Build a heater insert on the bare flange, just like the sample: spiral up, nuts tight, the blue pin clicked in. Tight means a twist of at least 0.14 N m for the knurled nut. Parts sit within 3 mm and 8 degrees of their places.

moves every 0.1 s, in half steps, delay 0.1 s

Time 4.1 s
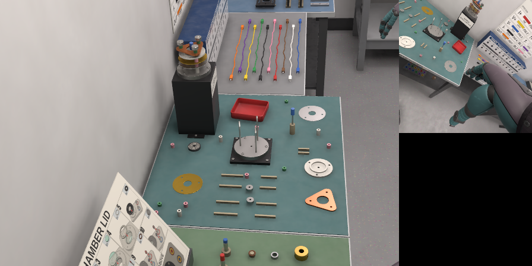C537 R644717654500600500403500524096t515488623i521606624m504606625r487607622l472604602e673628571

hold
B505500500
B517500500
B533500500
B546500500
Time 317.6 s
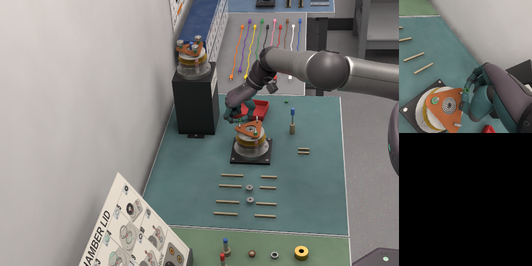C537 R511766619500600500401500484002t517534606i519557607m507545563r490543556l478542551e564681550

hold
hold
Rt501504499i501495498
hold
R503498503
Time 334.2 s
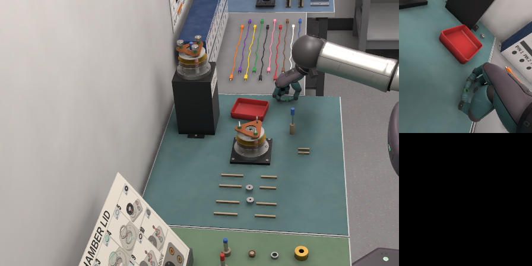C537 R557794687500600500400500509001t518534606i519557607m507545562r490542556l478542550e564702613

R487446472500496500500e491468467
R479440458500492500500e489464455
R476436449500490500500e488460447
R472434443500490500500e491454443
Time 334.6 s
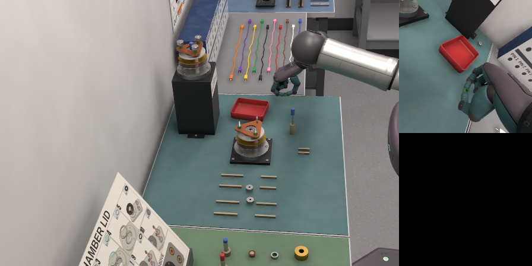C537 R555784682499600500400500506001t518534606i519557607m507545562r490542556l478542550e562695606

R471434440500490500500e492454440
R469438438500490500500e495456438
R466442435500488500500e495460437
R465448432500488500500e498462435
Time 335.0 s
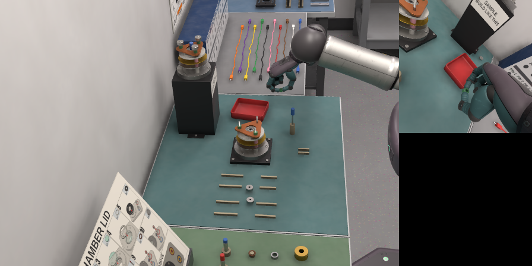C537 R549773671499600500400499499001t518534606i519557607m507545562r490542556l478542550e561687595

R462454429498488499500e499466434
R462458429498488499500e501468432
R458462427500488500500e504472431
R460470424500490500500e506474430
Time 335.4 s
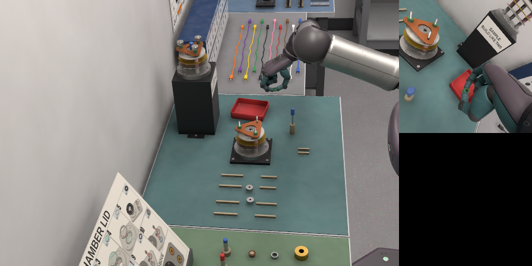C537 R542765659500600500400500492001t518534606i519557607m507545562r490542556l478542550e561681582

R460476422499492502500e507478428
R463484421499494502500e507482428
R462492418498494499500e507488428
R462500418e509490429
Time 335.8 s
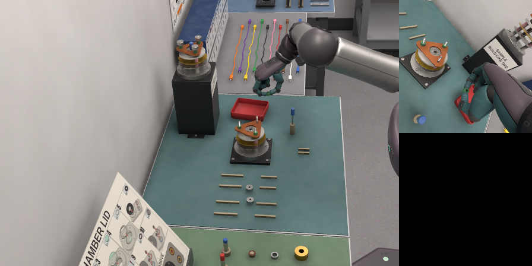C537 R535761645499600500401499487001t518534606i519557607m507545562r490542556l478542550e563677569

R462504418500496500500e511494429
R465506426499496502500e513496436
R470506436e511498447
R479508454500498500500
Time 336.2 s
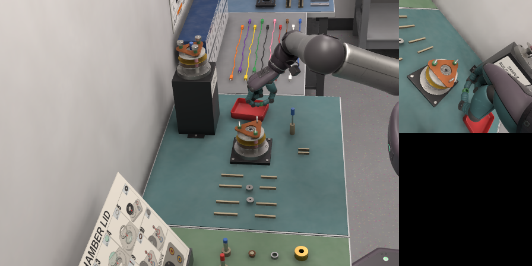C537 R528762631499600500401499484001t518534606i519557607m507545562r490542556l478542550e565676558

R486510467
R494508483
R498506493
R501502498
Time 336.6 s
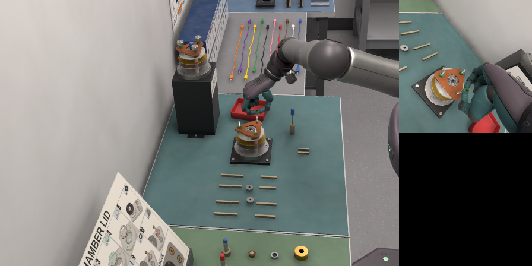C537 R525763625500600500401500484001t518534606i519557607m507545562r490542556l478542550e565676554

hold
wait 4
R503498503
hold
hold
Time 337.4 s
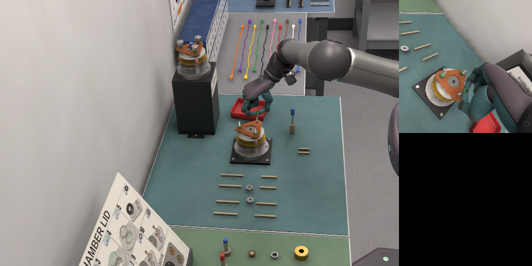C537 R525764625499600500401499484001t518534606i519557607m507545562r490542556l478542550e565676555

hold
R504502501
R504504501
R504506501
R504506501
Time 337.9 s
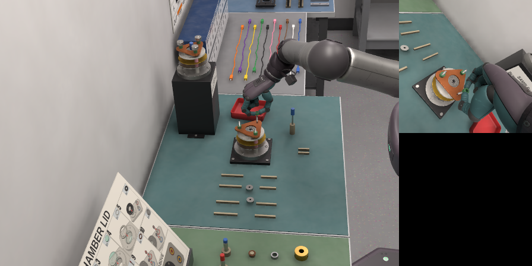C537 R525764625499600500401499484001t518534606i519557607m507545562r490542556l478542550e565677555

hold
R501502503
hold
hold
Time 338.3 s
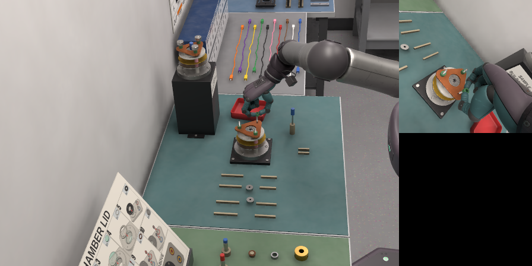C537 R525765625499600500401499484001t518534606i519557607m507545562r490542556l478542550e565677555

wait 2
R504500501
R504502501
R504504501
hold
R502504501t501503499i501494497r500501500
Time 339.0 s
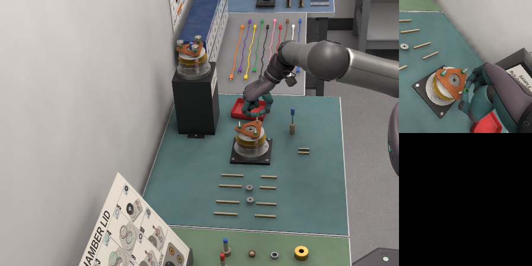C537 R525766625499600500401499484001t518534606i519557607m507545562r490542556l478542550e565677555

R503504499
R503506499
R502498501
hold
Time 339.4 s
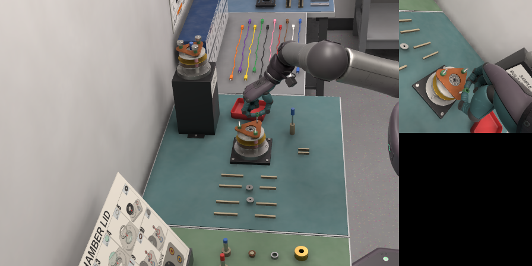C537 R525766625499600500401499484001t518534606i519557607m507545562r490543556l478542550e565677555

hold
hold
hold
hold
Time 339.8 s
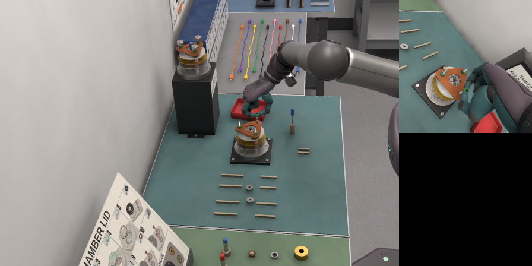C537 R525766625499600500401499484001t518534606i519557607m507545562r490543556l478542550e565677555

R503498499
hold
hold
hold
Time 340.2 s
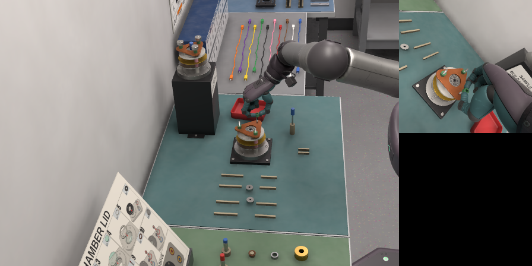C537 R525766625499600500401499484001t518534606i519557607m507545562r490543556l478542550e565677555

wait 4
R504500501
hold
R504502501
hold
R504504501
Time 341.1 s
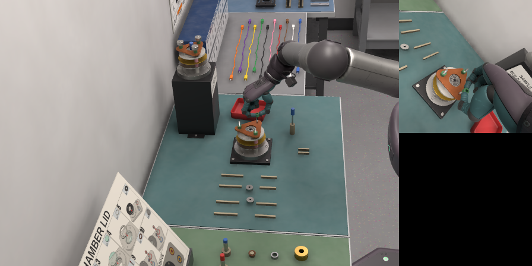C537 R525766625499600500401499484001t518534606i519557607m507545562r490543556l478542550e565677555

hold
R502498501
hold
hold
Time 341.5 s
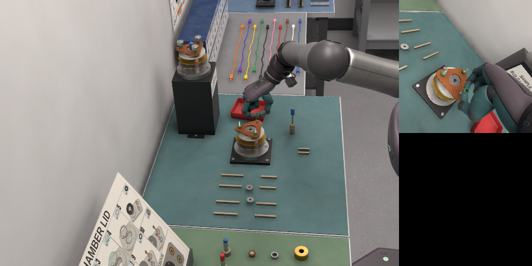C537 R525766625499600500401499484001t518534606i519557607m507545562r490543556l478542550e565677555

R504500501
hold
hold
hold
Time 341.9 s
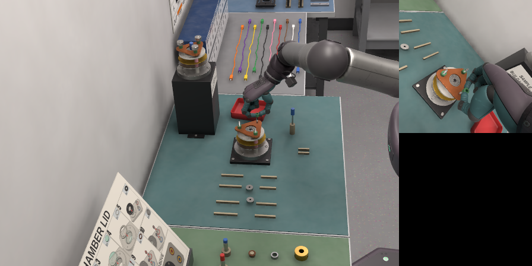C537 R525766625499600500401499484001t518534606i519557607m507545562r490543556l478542550e565677555

R502498501
hold
R502496501
hold
R502498501
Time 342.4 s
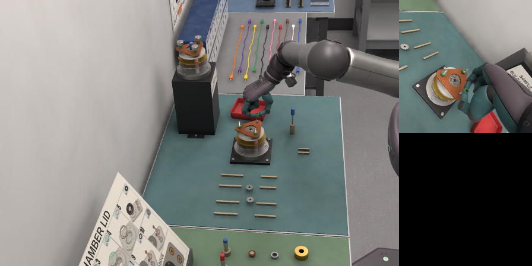C537 R525765625500600500401499484001t518534606i519556607m507545562r490543556l478542550e565677555

R502500501
R502502501
R502502501
R502504501
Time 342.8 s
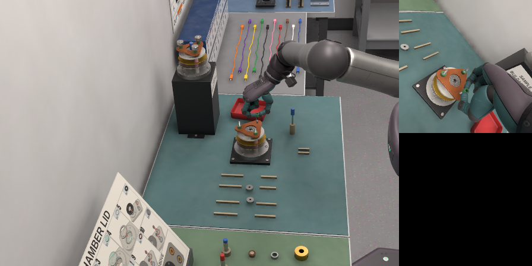C537 R525766625499600500401499484001t518534606i519556607m507545562r490543556l478542550e565677555

hold
R502504501
R504504501
R504506501
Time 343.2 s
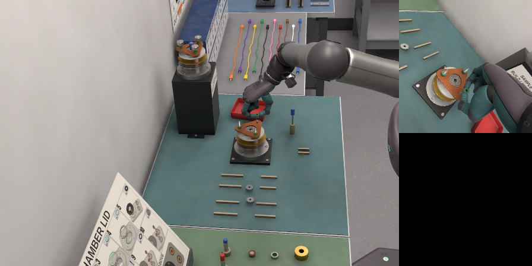C537 R525766625499600500401499484001t518534606i519557607m507545562r490543556l478542550e565677555

R504506501
R504508501
R504510501
R504510501
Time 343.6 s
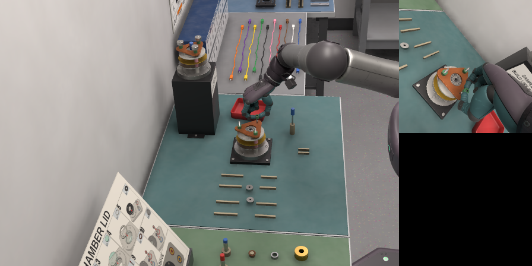C537 R525768625499600500401499484002t518534606i519557607m507545562r490543556l478542550e564678556

R502510501
R502508501
hold
hold
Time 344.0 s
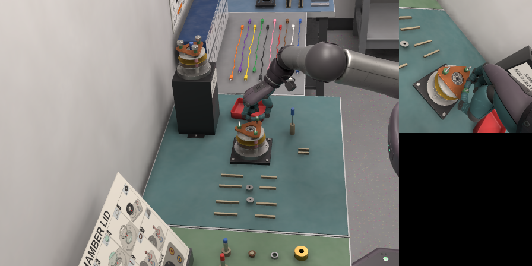C537 R525770625500600500401500484001t518534606i519557607m507545562r490543556l478542550e564679556

hold
Rt499502499i500496498
Rt500501500i500499500
Rt500499500i500501500
Rt500496500i500503500
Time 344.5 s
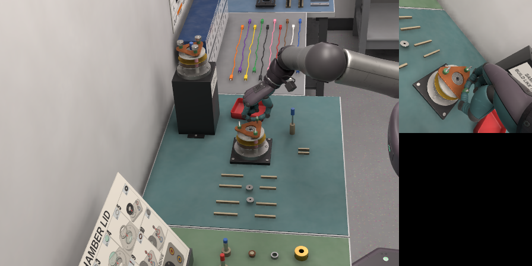C537 R525770625499600500401499484002t518534607i518557608m507545562r490543556l478542550e564679556

Rt500494499i500506499m500500501
Rt500492501i499510499m500499505r500500503l500499501
Rt499497500i499507500m500498507r500498506l501498505
Rm500498508r500499504l501497505
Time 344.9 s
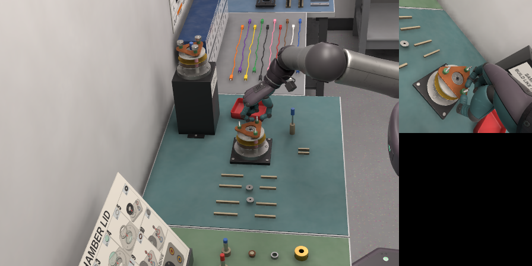C537 R525770625499600500401499484013t518526607i518565607m507544565r490543558l478541551e564679556

Rm499500506r500498506l501498506
R502496501m499501505r500498504
R502494501l500500503
Rr500500502
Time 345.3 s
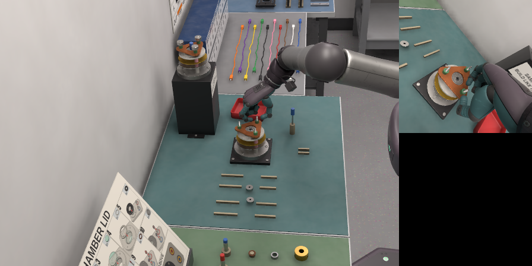C537 R525769625499600500401499484013t517527606i518567607m506543573r490540564l479539558e564678556

Rl500500502
hold
hold
R504490501
R504480501t500498500i500502500
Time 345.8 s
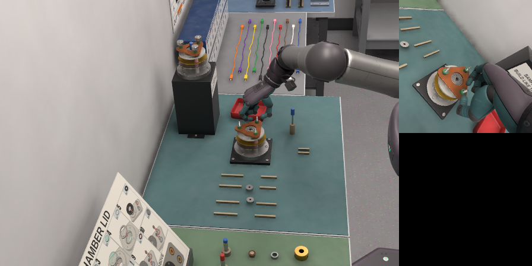C537 R525769625499600500401499484013t517527606i518567607m506544574r490540566l479539560e564678556

R504464501
R502454501t499494500i499506500e512482490
R501448496t499493500i499506500
R502452490i499505500
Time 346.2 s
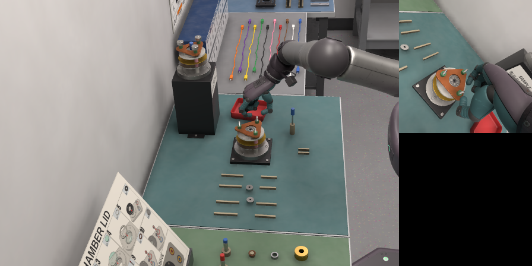C537 R525763625499600500401499484019t517523606i517571608m506544574r490540566l479539560e566675554

R501462485t499493502i499507501
R501474485
R502486490i499504501
hold
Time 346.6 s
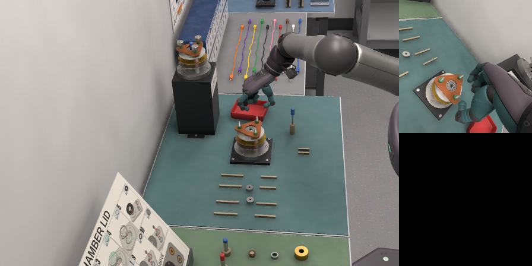C537 R525757623499600500401499484031t516515608i516579608m506544574r490540566l479539560e569671552

hold
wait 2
Rt500498503i499503505
Rt503491511i499511513
Rt500483515i499520515
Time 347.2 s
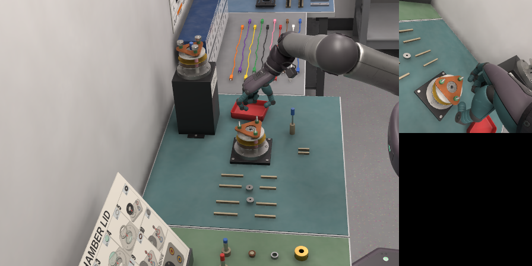C537 R525756622499600500401499484034t516513610i515582612m506544574r490540566l479539560e569671551

Rt500478511i501518509
Rt498483504i501513501
Rt501491500i501506499
Rt499497500
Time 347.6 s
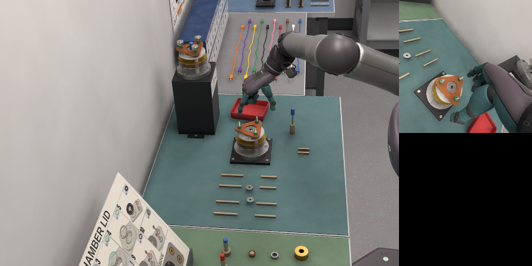C537 R525756622499600500401499484068t516490623i515603624m506544574r490540566l479539560e569671551

Rt499498500
hold
hold
hold
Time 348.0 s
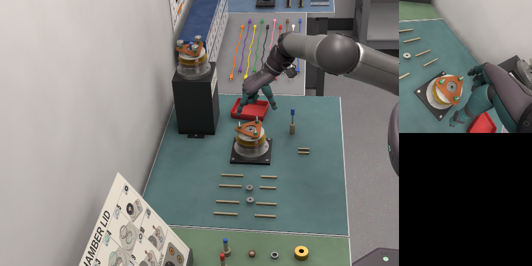C537 R525756622499600500401499484072t515488623i515606623m506544574r490540566l479539560e569671551

hold
R503498499t500503501i500497501
R500500487t500502501i500498501
R497500473t500506501i500493502
R489502447t500502501e516500455
R485502424t500506502i500491502m500500499r500500499l500500499e525500437
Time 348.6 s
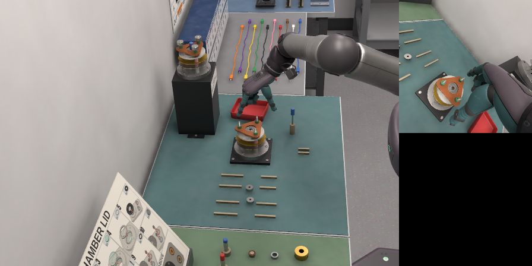C537 R524756619499600500401499484066t515491624i515601625m506544574r490540566l479539560e571670548

R481502406t500504500i500495500m501500500r501500500l501500500e534498425
R482502398t500509500i500490500r500500501e543496424
R480504397t500508499i500492499m500500501r500500501e544496425
R481510400t500510499i500490499e545502429
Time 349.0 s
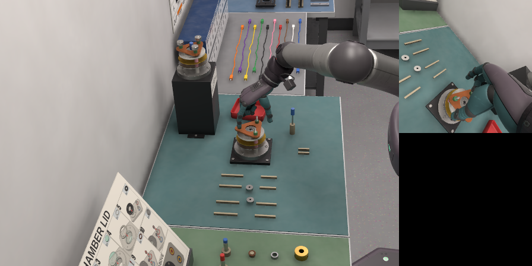C537 R521757602499600500401499484052t515500625i515590626m507544574r490540566l479539560e578670534

R481522406t500511500i500496500e538510437
R484536411t500512500i500495500e529520444
R485552418t500505500i500495500e518528451
R486564422t500503500e512536455
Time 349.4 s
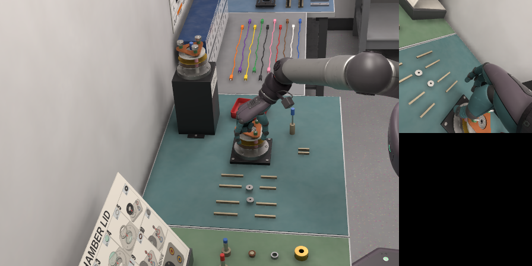C537 R517762586500600500401500484035t515513624i515583625m506544575r490540566l479539560e584673524

R488570434t500502500i500495500e506540462
R491570443t500503500i500495500e501542468
R495566462t500503500i500495500e493542478
R497560478t500504500i500496500e488542485
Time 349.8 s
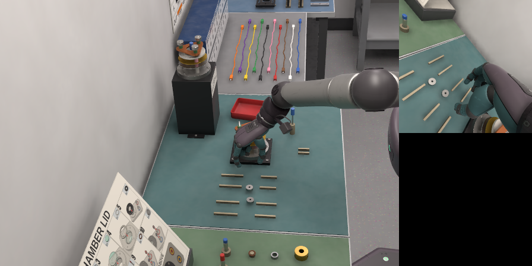C537 R515774574500600500401500484029t515515624i515576625m506544575r490540566l479539560e584680518

R501552492t500504500
R501542498t500502500i500497500m500500499r500500499
R502530501t500507499i500493499m500500497r500500497l500500498
R502516501t500502500i500498500m500500499r500500499l499500500
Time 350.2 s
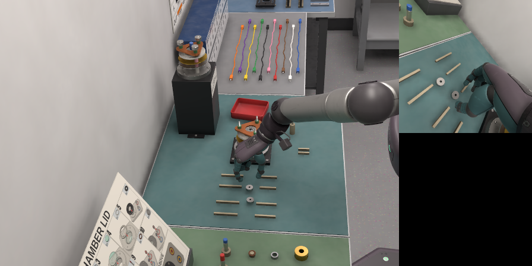C537 R514783572500600500401500484024t515519624i516573625m506544574r490540566l479539560e581686517

Ri500502500m500500501r500500501
Rt500498500l500500501
R502500501r500500501
Rt500499500
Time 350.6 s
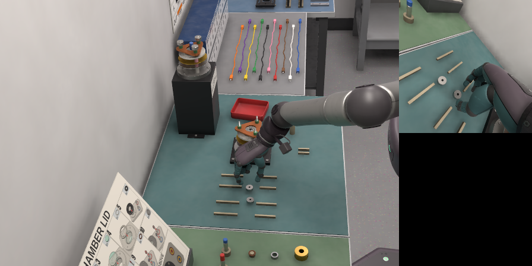C537 R514785572499600500401499484022t515521624i516573625m506544574r490540566l479539560e581686517

hold
Rt500501500
R504498501500492500500t500501500
R504500501500484500500
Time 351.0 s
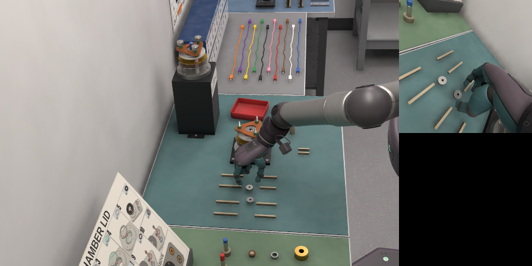C537 R514785571499600500401499483023t515521624i516573625m506544574r490540566l479539560e581687517

R501502503500474500500t500505499i500496499m500500499r500500499l500500499
R501502503500466500500t500499500i499500500m500500501r499500500l500501500
R501504503500462500500t500504500i500497500m500500499r500500499l500500499
R503504503499460502500t500499501i500500501m500500501r500500501l500500501e472518524
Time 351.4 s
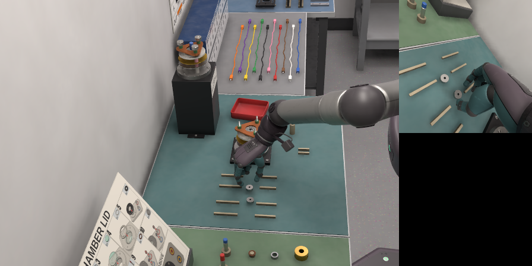C537 R514786572500600500406500465020t515522624i515572625m506543574r490540566l479539559e577688521

R503504503497460501500t500503500i500497500m500500499r501500500l501500500e472520524
R501504503498460499500t500498500i499500500m500500501
R502508501498466499500t500499500
R502512501500476500500i500501500
